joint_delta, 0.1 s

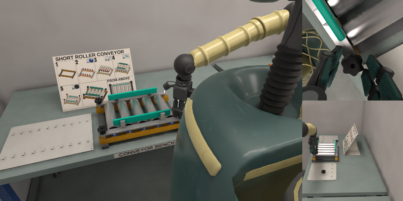R joints 114 38 66 134 -82 -71 -130, 499 -62 99, 0 0 -100, 65 -76 0, 48. Torso joints 602. Base. Camera -157 282 659, 79 -24 -56, -31 -95 -2

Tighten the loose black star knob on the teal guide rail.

R492503508501497494320460 B500500500
